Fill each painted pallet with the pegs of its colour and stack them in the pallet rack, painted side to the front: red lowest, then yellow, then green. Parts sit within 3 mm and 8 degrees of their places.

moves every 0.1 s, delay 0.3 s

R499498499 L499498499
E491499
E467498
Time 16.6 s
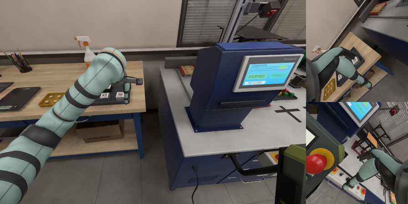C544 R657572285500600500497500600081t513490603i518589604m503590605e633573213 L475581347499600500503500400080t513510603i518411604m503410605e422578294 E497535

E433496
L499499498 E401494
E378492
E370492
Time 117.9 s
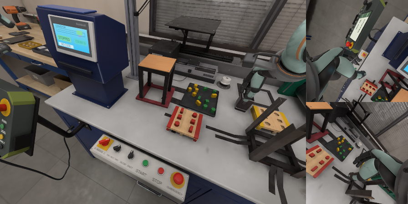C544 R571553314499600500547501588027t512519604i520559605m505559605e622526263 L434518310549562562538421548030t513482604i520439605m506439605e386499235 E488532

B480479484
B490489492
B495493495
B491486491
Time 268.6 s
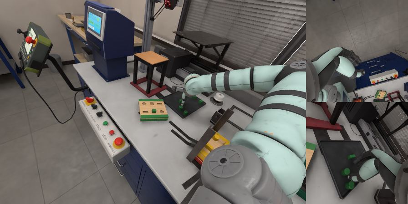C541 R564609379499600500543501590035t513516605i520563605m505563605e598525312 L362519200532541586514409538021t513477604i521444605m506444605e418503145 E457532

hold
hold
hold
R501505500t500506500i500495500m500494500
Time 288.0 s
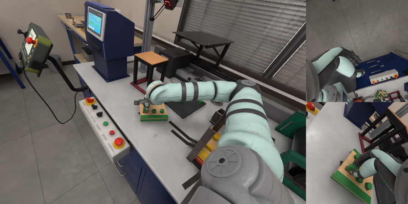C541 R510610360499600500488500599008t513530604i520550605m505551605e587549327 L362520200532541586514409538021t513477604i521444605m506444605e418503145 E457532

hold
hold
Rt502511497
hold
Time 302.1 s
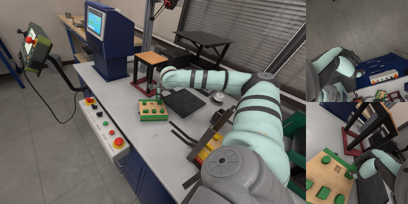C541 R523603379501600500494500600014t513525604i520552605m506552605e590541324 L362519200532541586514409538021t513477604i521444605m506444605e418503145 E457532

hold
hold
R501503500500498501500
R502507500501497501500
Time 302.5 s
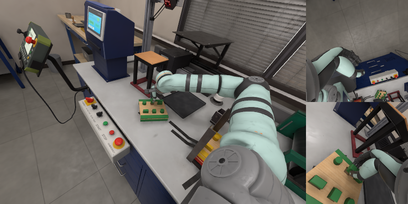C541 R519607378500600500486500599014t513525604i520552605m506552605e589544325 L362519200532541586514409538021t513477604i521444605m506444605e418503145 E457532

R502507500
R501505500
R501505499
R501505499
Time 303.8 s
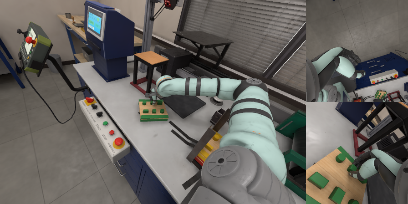C541 R519612378499600500483499599016t513524604i520552605m506552606e589546325 L362519200532541586514409538031t513482604i520438605m506439605e418503145 E457532

Rt500496500i500504500m500504500
Rt500498500i500504500m500504500
Rt500499500
hold
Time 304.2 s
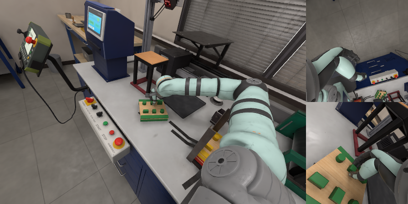C541 R519612378499600500483499599020t513522604i520555606m506555606e589546325 L362519200532541586514409538042t512488604i520434605m506433605e418503145 E457532

R501493499 L501505495500499500500
R501482499 L500516488499496500500
R501468499500498500500 L499528480497493500500
R503456498500496500500 L499540472496491500500
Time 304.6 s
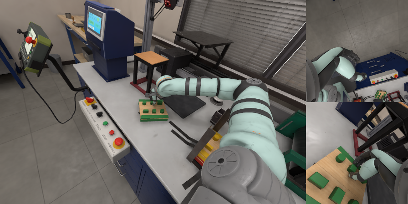C541 R519612378499600500483499599026t512520604i520559606m506559606e589546325 L362519200532541586514409538042t512488604i520434605m506433605e418503145 E457532

R505447498499494500500 L499548468495489501500
R506443498499491500500 L498551466494488501500
R507443498500490500500 L498552466494488500500
R507443498500490500500 L498553467494488500500
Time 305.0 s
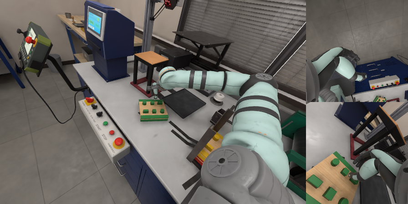C541 R520600378499600501480499598027t512520604i520559606m506559606e591539323 L361532192523543587510410542042t512488604i520434605m506433605e423505138 E457532

R507444499500490500500 L498553467494488500500
R507447498500491500500 L498552467494488500500
R507455498500493500500 L498551466494487500500
R505467499500494499500 L498552466494487500500
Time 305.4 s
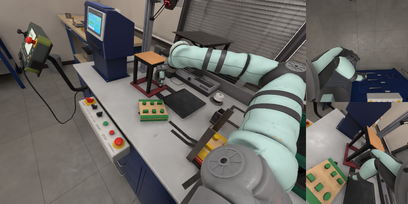C541 R522575378499600500466500594027t512520604i520559606m506559606e594527316 L359556178507550587502413550042t513488604i520434605m506433605e429506133 E457532

R503480499 L498551468494488501500
R502491500500499500500 L497549469494488501500
L498541473495490500500
L499531479496492500500
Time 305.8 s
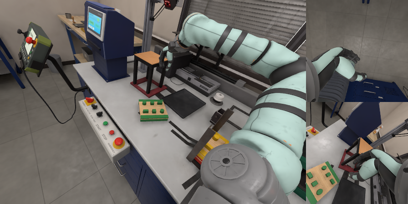C541 R525556377500600500455500589027t512520604i520559606m506559606e595523314 L357580163491556582491417555042t513488604i520434605m506433605e428508131 E457532

L500518487
L500506495499498500500
hold
hold
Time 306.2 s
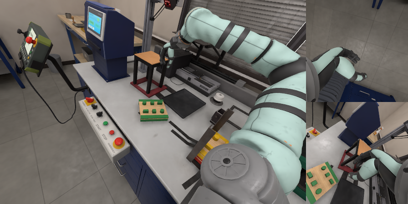C541 R525554377500600500454500589027t512520604i520559606m506559606e595523313 L355599151479561576483421558042t513488604i520434605m506433605e423513130 E457532

R501499499
hold
hold
hold
hold
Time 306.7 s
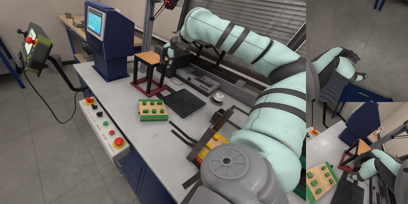C541 R525554377500600500454500589027t512520604i520559606m506559606e595523313 L355601150477561576482421559042t513488604i520434605m506433605e422513130 E457532

B501504500
L501499500 B503516500
B505532500
B507543500
B508547500
L498500498500500500500 B507543499
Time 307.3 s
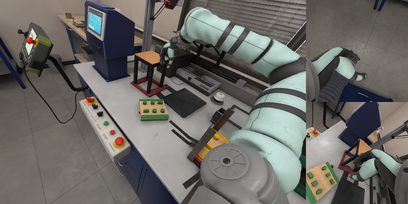C542 R525555377499600500455500589027t512520604i520559606m506559606e593523312 L354600150477562575482421559042t513488604i520434605m506433605e420513129 E457532

L503496501 B505532499
B502516500
B500503498
B500499493
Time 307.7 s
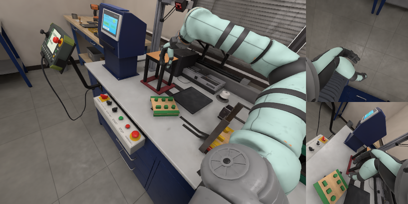C541 R525553377501600501454500589027t512520604i520559606m506559606e597524315 L355603151478561576481421559042t513488604i520434605m506433605e424513132 E457532

B500500488
B499502482
B499503476
B499503470
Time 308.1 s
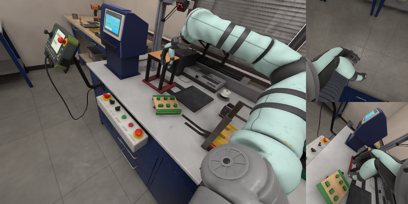C541 R525554378499600500455500589027t512520604i520559606m506559606e595523313 L355600150477562575482421559042t513488604i520434605m506433605e422512130 E457532

B499502465
B499503460
B499504455
B498504450
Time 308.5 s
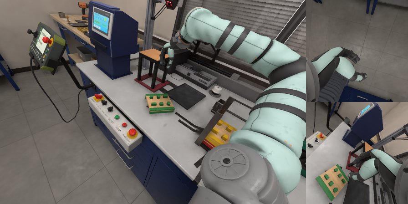C541 R525553377500600501454500589027t512520604i520559606m506559606e596523314 L355602150477562575482421559042t513488604i520434605m506433605e423513131 E457532

B498504446
B498505441
B498506437
B498506434
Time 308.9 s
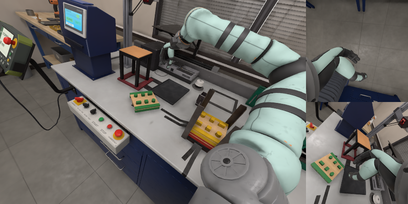C541 R525554377500600500454500589027t512520604i520559606m506559606e595523313 L355601150477562575482421559042t513488604i520434605m506433605e422513130 E457532

B498506430
B498506427
B498506425
B498507422
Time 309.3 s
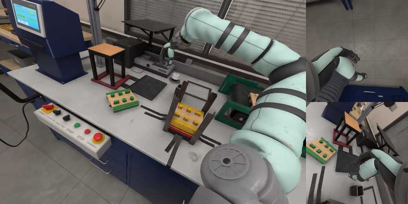C541 R525554377500600500454500589027t512520604i520559606m506559606e595523313 L355601150477562575482421559042t513488604i520434605m506433605e422513131 E457532

B498507420
B498507419
B498507418
B497507417
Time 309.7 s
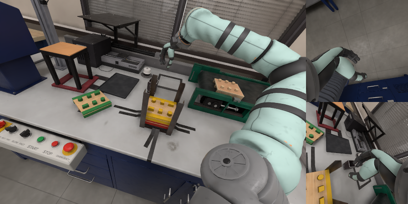C541 R525554377500600500454500589027t512520604i520559606m506559606e595523313 L355601150477562575482421559042t513488604i520434605m506433605e422513130 E457532

B497507417
B498507416
B498507417
B497507418
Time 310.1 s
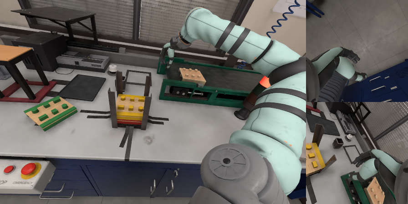C541 R525554377500600500454500589027t512520604i520559606m506559606e595523313 L355601150477562575482421559042t513488604i520434605m506433605e423513130 E457532

B498507418
B498507420
B497507422
B498507425
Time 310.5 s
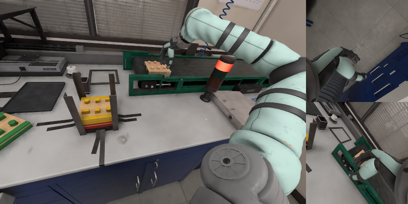C541 R525554377500600500454500589027t512520604i520559606m506559606e595523313 L355601150477562575482421559042t513488604i520434605m506433605e422513130 E457532

B498506428
B498506430
B498506433
B498506437
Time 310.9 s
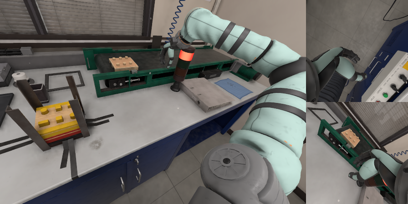C541 R525554377500600500454500589027t512520604i520559606m506559606e595523313 L355601150477562575482421559042t513488604i520434605m506433605e422513131 E457532

B498505441
B498504445
B499504450
B499504455
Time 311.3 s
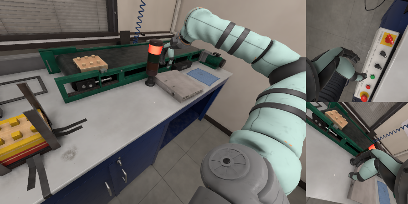C541 R525554377500600500454500589027t512520604i520559606m506559606e595523313 L355601150477562575482421559042t513488604i520434605m506433605e422513130 E457532

B499504459
B499503465
B499502470
B499502476
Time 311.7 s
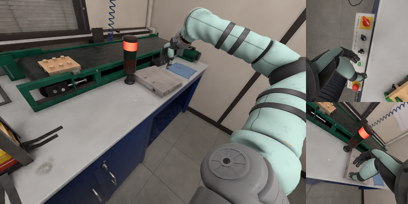C541 R525554377500600500454500589027t512520604i520559606m506559606e595523313 L355601150477562575482421559042t513488604i520434605m506433605e422513130 E457532

B499502481
B499501487
B500501493
hold
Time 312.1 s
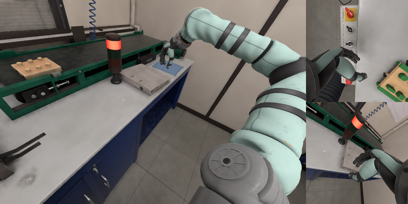C541 R525554377500600500454500589027t512520604i520559606m506559606e595523313 L355601150477562575482421559042t513488604i520434605m506433605e422513131 E457532

hold
hold
hold
E501500
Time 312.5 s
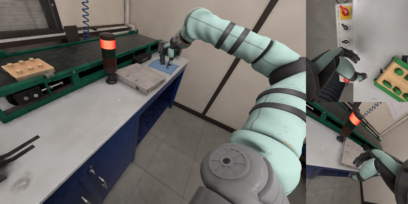C541 R525554377500600500454500589027t512520604i520559606m506559606e595523314 L355601150477562575482421559042t513488604i520434605m506433605e422513131 E457532

E511500
E532500
E561500
E592499
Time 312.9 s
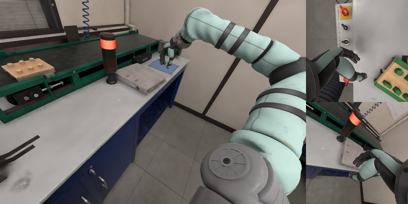C541 R525554377500600500455500589027t512520604i520559606m506559606e595523313 L355601150477562575482421559042t513488604i520434605m506433605e422513131 E457532

E619499
E640499
E652499
E657498
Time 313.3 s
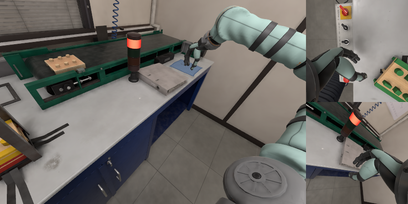C543 R558553368500600500475500597027t512520604i520559606m506559606e612523290 L342601184494562578495421562042t513488604i520434605m506433605e403512150 E470532

E653498
E640498
E619499
E591499
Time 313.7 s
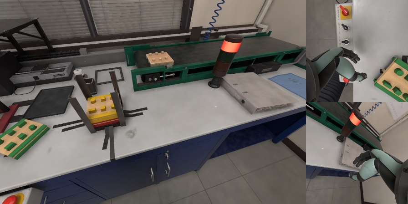C545 R631553307500600500537500593027t512520604i520559606m506559606e629522213 L348600286542562567533421552042t513488604i520434605m506433605e378512222 E506532

E559500
hold
hold
hold
